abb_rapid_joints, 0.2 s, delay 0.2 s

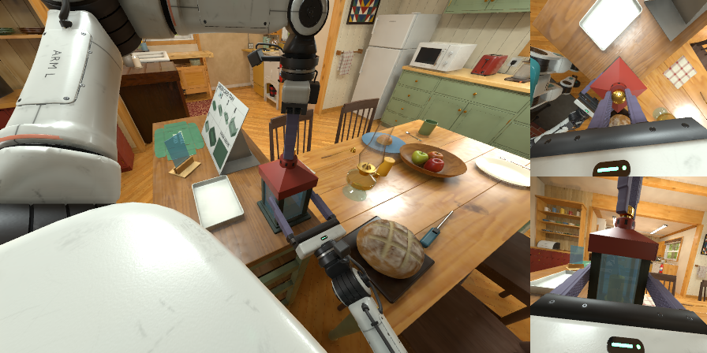R joints 29 4 -66 81 -13 12 -139, 438 259 110, 33 93 17, 94 -33 0, 112. L joints 140 48 -128 98 121 -89 165, 447 287 252, 0 0 -100, 81 59 0, 31. Torso joints 404. Base. Head 45 41. Camera 130 60 501, 53 53 -66, 70 -71 0
T_ROB_R: MoveAbsJ [29.0,3.8,-65.6,81.2,-13.0,12.2,-138.6], vmax, fine, tool0;
T_ROB_R: g_MoveTo 111.9;
T_ROB_L: MoveAbsJ [139.8,47.6,-128.2,97.8,120.8,-88.7,164.6], vmax, fine, tool0;
T_ROB_L: g_MoveTo 30.8;
Set_torso [403.9];
Set_base [0.0,0.0,0.0];
Set_head [44.7,41.4];

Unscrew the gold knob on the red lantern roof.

T_ROB_R: MoveAbsJ [28.9,3.6,-65.5,81.1,-13.1,12.2,-138.7], vmax, fine, tool0;
T_ROB_R: g_MoveTo 104.9;
T_ROB_L: MoveAbsJ [140.1,47.7,-127.9,97.8,121.0,-88.7,164.7], vmax, fine, tool0;
T_ROB_L: g_MoveTo 42.8;
Set_base [0.0,0.1,0.0];
Set_head [44.6,41.3];
